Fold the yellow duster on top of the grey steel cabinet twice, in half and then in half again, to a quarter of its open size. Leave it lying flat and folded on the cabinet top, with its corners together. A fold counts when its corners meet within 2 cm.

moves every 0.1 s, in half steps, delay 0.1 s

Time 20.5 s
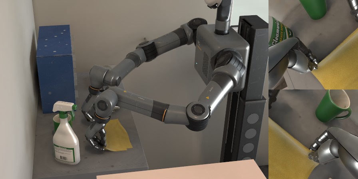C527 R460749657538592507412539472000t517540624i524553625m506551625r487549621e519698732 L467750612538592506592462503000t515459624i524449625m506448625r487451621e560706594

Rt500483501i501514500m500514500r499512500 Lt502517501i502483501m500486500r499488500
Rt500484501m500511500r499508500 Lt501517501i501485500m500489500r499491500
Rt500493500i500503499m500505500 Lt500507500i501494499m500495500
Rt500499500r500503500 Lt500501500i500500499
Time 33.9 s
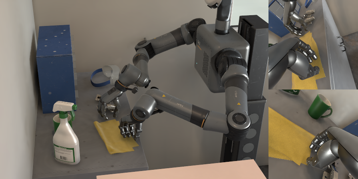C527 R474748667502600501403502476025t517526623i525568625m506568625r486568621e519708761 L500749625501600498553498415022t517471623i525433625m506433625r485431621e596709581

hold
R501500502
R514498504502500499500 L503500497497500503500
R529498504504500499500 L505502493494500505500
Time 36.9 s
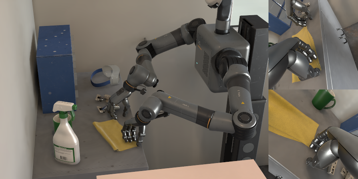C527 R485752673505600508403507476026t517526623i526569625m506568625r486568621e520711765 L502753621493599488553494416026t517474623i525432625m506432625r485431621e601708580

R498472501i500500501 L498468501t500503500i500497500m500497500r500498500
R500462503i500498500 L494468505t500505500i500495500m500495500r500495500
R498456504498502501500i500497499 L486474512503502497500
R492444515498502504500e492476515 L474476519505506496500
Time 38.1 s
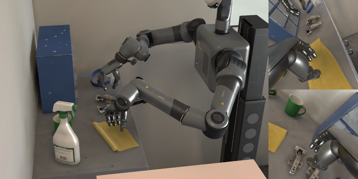C527 R472724695498600501402498482026t517525623i525568624m506568625r486568621e521701782 L484742637499600498543498410035t517479623i526427625m506427625r485426621e576710586

R480490535500502503500e509490526 L479504518
R488494517500500503500e504490515
L498500501500500500500
hold
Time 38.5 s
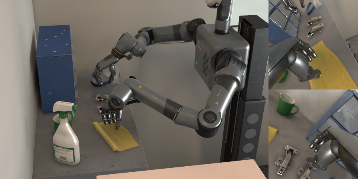C527 R468722701497600499402496483026t517525623i525568624m506568625r486568621e523699789 L480743640500600500542500409036t517479623i526427625m506427625r485426621e570712590

hold
L502522496
L502544493499498498500
L503546495
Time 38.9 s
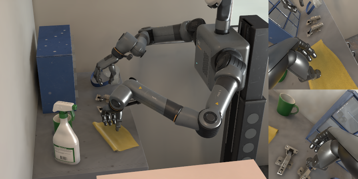C527 R468722701496600499402496483026t517525623i525568624m506568625r486568621e523699789 L480746639500600500542499409036t517479623i526427625m506427625r485426621e571712590

L502536499
L500526500
L500520500
L500510500
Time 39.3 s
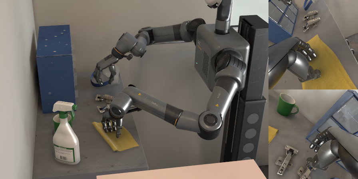C527 R468722701496600500402496483026t517525623i525568624m506568625r486568621e523699789 L480753639501600499542499409035t517479623i526427625m506427625r485426621e572715591

hold
Lt500497500i500502500m500502500r500502500
Lt500495500i500505500m500505500r500505500
Lt500495500
Lt500495500i500505500m500505500r500505500
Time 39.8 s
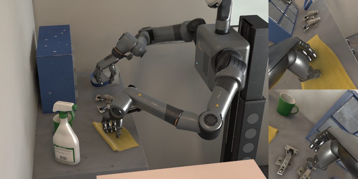C527 R468722701496600499402496483026t517525623i525568624m506568625r486568621e523699789 L480753639500600500542500409032t517477624i526429625m506430624r485429621e572715591

Lt500496500i500505500m500505500r500504500
Lt500496500i500505500m500505500r500504500
Lt500496500i500505500m500505500r500504500
Lt500496500i500505500m500505500r500504500
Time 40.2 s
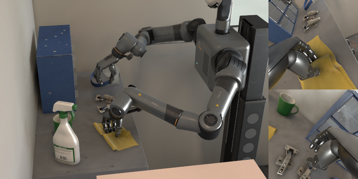C527 R468722701496600499402496483026t517525623i525568624m506568625r486568621e523699789 L480753639500600499542499409021t517473624i525435625m506436624r486434621e572715591

Lt500495500i500505500m500505500r500504500
Lt500495500i500505500m500505500r500505500
Lt500495500i500505500m500505500r500505500
Lt500495500i500505500m500505500r500505500
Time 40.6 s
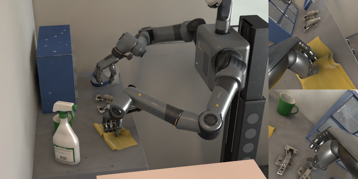C527 R468722701496600499402496483026t517525623i525568624m506568625r486568621e523699789 L480753639500600499542499409010t516468624i525441625m506442625r486439621e572715591

Lt500494500i500505500m500505500r500505500
Lt500494500i499505500m500505500r500505500
L502508499500500500500i499506500m500506500r500505500
Lt501497499i499507499m500506499r500505500
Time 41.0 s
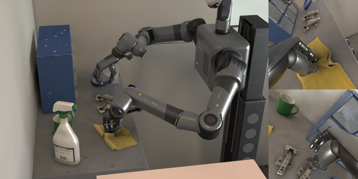C527 R468722701496600499402496483026t517525623i525568624m506568625r486568621e523699789 L480753639500600499542499409003t516465625i524446625m506447625r487446621e572715591

Lt502481494i499510496m500506497r500505500
Lt504467486i499517492m500509494
Lt506457479i498522489m500512493
hold
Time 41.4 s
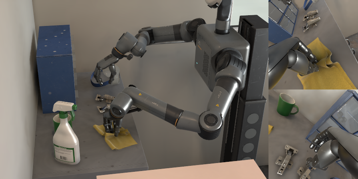C527 R468722701496600499402496483026t517525623i525568624m506568625r486568621e523699789 L481753639500600499542499409000t516464624i524449625m506449625r487452621e572715591

L500506500t507460479
L500494500
L500480500
L500462500
L500454500
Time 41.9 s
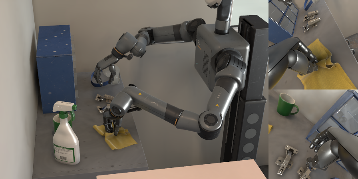C527 R468722701497600500402496483026t517525623i525568624m506568625r486568621e523699789 L480751639500600499542499409000t515462624i524448625m506448626r487452621e572714590

L503468500
L501488502
hold
L499500498
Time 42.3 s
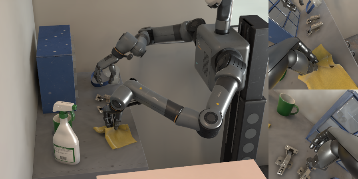C527 R468722701496600499402496483026t517525623i525568624m506568625r486568621e523699789 L481745639500600499542499409000t515462624i524448625m506448626r487452621e571712590

hold
hold
hold
hold
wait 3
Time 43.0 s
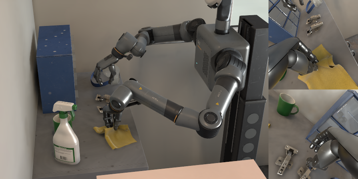C527 R468722701496600500402496483026t517525623i525568624m506568625r486568621e523699789 L481745639500600499542499409000t515462624i524448625m506448626r487452621e571712590

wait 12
L507460489492500496500
L512420477482500491500
L516410466478500490500
L521424459478502490500
